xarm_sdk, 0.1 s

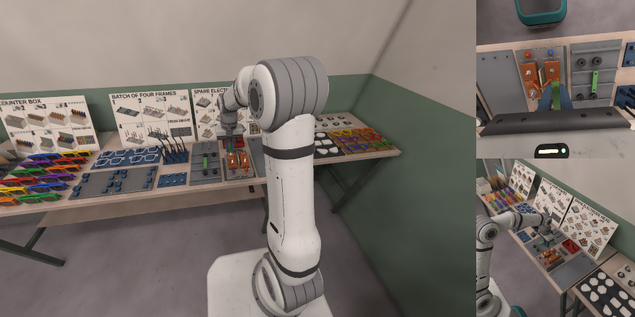R 561 80 129, 0 0 -100, 2 100 0, 14. Base. Camera 4 136 616, 70 -12 -70, -17 -99 0
arm.set_servo_cartesian([561.4, 79.5, 129.1, 179.7, -0.2, 179.0])
arm.set_gripper_position(108)
base.move(0.0, 0.0, 0.0)

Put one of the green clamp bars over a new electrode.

arm.set_servo_cartesian([549.5, 33.0, 121.9, 180.1, -0.3, 179.0])
arm.set_gripper_position(70)
